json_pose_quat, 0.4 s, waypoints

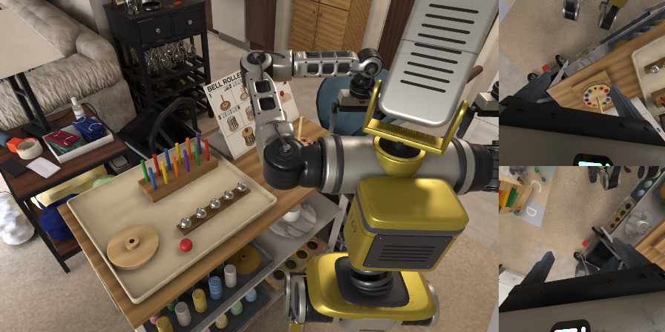R 298 -358 294, 0 0 -100, 0 100 0, 110. L 341 -2 273, 0 0 -100, 0 100 0, 110. Base. Camera -483 282 858, 74 2 -67, 3 -100 0
{"right": {"position": [0.298, -0.358, 0.294], "rotation": [0.000, 0.000, -1.000, 0.000], "gripper": 0.110}, "left": {"position": [0.341, -0.002, 0.273], "rotation": [0.000, 0.000, -1.000, 0.000], "gripper": 0.110}, "base": [0.000, 0.000, 0.000]}

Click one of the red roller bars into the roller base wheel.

{"left": {"position": [0.345, 0.017, 0.271], "rotation": [0.000, 0.029, -1.000, 0.000], "gripper": 0.088}}
